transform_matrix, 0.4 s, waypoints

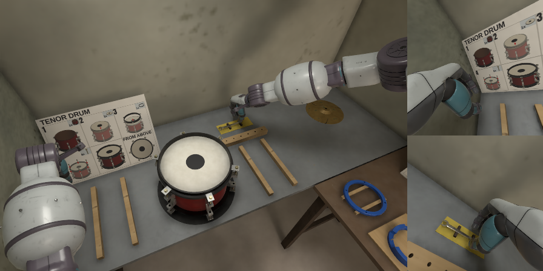R 794 -499 74, -1 -7 -100, 92 -39 2, 26, tips 21 35 153, 29 81 155, 6 81 155. L 974 261 182, 0 0 -100, -100 -8 0, 28, tips 21 -34 153, 30 -82 154, 6 -83 154. Base. Camera 323 218 877, 47 -47 -75, -71 -70 0
right matrix: 0.393 0.919 -0.010 0.794 0.917 -0.393 -0.072 -0.499 -0.070 0.019 -0.997 0.074; gripper: 0.026; thumb: 0.021 0.035 0.153; index: 0.029 0.081 0.155; middle: 0.006 0.081 0.155
left matrix: 0.080 -0.997 0.003 0.974 -0.997 -0.080 -0.003 0.261 0.003 -0.003 -1.000 0.182; gripper: 0.028; thumb: 0.021 -0.034 0.153; index: 0.030 -0.082 0.154; middle: 0.006 -0.083 0.154
base: 0.000 0.000 0.000

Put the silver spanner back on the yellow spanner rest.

right matrix: 0.396 0.917 0.039 0.717 0.918 -0.394 -0.049 -0.536 -0.029 0.055 -0.998 0.130; gripper: 0.050; thumb: 0.021 0.023 0.153; index: 0.030 0.094 0.155; middle: 0.006 0.094 0.155
left matrix: 0.080 -0.997 0.002 0.973 -0.997 -0.080 -0.002 0.261 0.002 -0.002 -1.000 0.181; gripper: 0.040; thumb: 0.021 -0.028 0.153; index: 0.030 -0.089 0.154; middle: 0.006 -0.088 0.154
